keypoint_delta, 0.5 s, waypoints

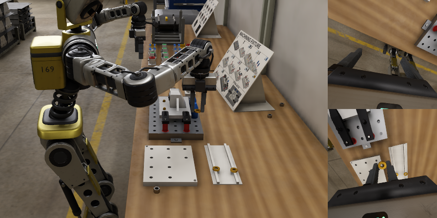R 124 535 1204, 0 100 -1, 100 0 2, 23. L -111 508 1790, 0 100 0, 21 0 -98, 110. Base. Camera 690, 1 41 91, 100 -2 0

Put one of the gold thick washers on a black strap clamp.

R472516613522500501476500500 L500500500 B500500500
